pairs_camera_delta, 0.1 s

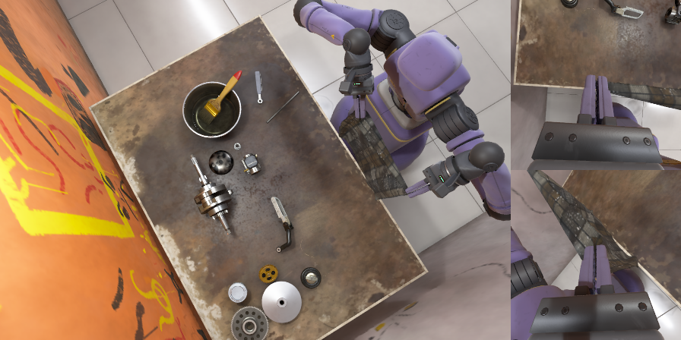R 272 -148 981, 17 88 44, -91 -3 42, 2. L 380 52 914, -60 45 67, -48 -86 15, 2. Camera 1185, -1 -18 -98

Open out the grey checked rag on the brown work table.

R: position x=+4 y=+0 z=+0 rotation rx=+0.5 ry=-2.5 rz=+0.7 grip=+1 | L: position x=+7 y=+2 z=+8 rotation rx=+2.1 ry=+4.2 rz=-2.3 grip=+3
